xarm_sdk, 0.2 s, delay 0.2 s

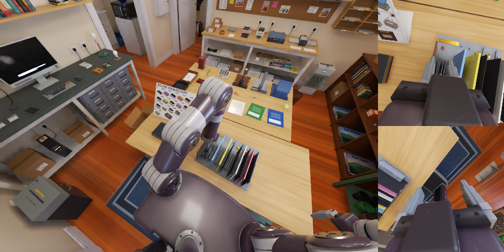R 255 -419 306, 1 -1 -100, -56 -83 0, 94. L 469 156 208, 61 8 -79, 9 -100 -4, 30. Base. Head 33 54. Camera 4 38 916, 50 32 -81, 54 -84 0
right.set_servo_cartesian([255.5, -419.5, 305.8, 179.9, -0.6, -34.0])
right.set_gripper_position(850)
left.set_servo_cartesian([468.8, 155.7, 208.1, -177.0, -38.2, 3.1])
left.set_gripper_position(271)
base.move(0.0, 0.0, 0.0)
head.move(32.9, 53.7)

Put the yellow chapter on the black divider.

right.set_servo_cartesian([255.3, -419.7, 305.9, 180.0, -0.6, -34.0])
left.set_servo_cartesian([406.3, 53.0, 223.9, -182.0, -32.6, 6.3])
base.move(0.1, -0.1, 0.0)
